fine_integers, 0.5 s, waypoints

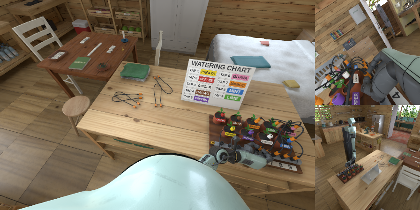R 457 -459 902, 75 -59 -31, -60 -80 8, 1, tips 24 41 129, 25 68 130, 8 54 76, -14 52 67. Base. Camera 102 18 1575, 59 15 -79, 25 -97 0
45673,-45868,90194,21444,-6398,15168,87,2364,4136,12866,2510,6847,13007,790,5418,7551,-1355,5150,6747,0,0,0

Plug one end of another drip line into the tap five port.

45662,-45860,89703,21451,-6400,15160,0,2366,5127,12380,2658,5924,12491,792,5416,7562,-1357,5147,6756,-1,0,-2
